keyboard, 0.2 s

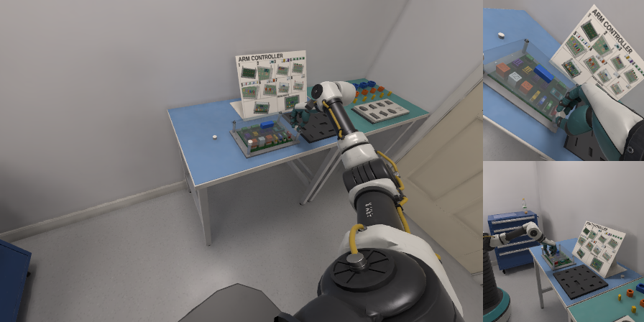R 278 466 654, 0 100 0, -50 0 87, 8, tips 15 35 124, 23 56 125, 4 59 125, -10 43 56, -22 42 51. Base. Head -36 40. Camera 574, 6 73 68, 100 -9 0

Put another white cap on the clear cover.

> d16 w10 x8 thumb 0 -1 1
